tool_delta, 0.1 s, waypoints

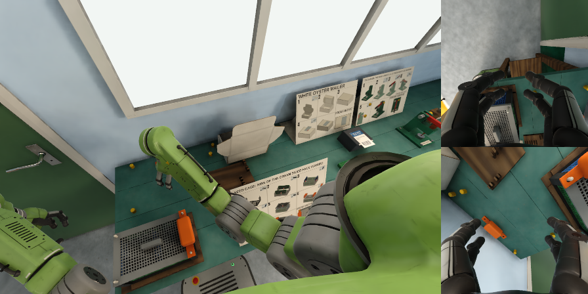R -187 630 347, -6 98 17, -35 14 -93, 113, tips 19 -65 147, 18 64 147, -18 65 147, -18 -65 147. L -552 651 122, 0 100 0, -16 0 99, 34, tips 19 25 147, 18 -25 147, -18 -25 147, -18 25 147. Base. Head -20 53. Camera 1662, 0 80 60, 100 0 0

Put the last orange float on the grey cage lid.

R442380524511484560499t500501500i500500500m500499500r500501500 L500499500500500500501t500501500i500500500m500499499r500501500 B500500500
